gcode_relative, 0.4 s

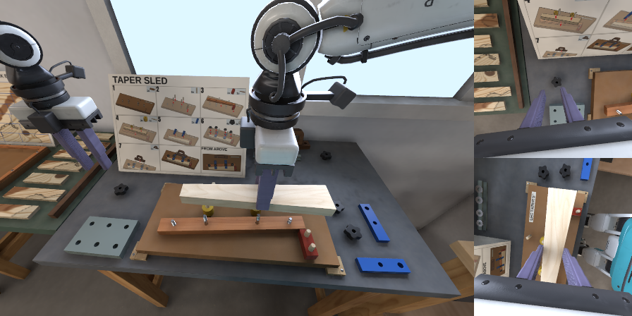R 373 -39 150, 0 0 -100, -100 2 0, 46. L 466 369 123, 0 -1 -100, 5 -100 1, 35. Base. Camera 153 3 440, 74 2 -67, 3 -100 0

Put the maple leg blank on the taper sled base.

T1 G91 G1 X-46.3 Y39.8 Z-47.9 A-0.3 B-0.2 C1.5 S36.6
T2 G91 G1 X2.0 Y8.7 Z-7.4
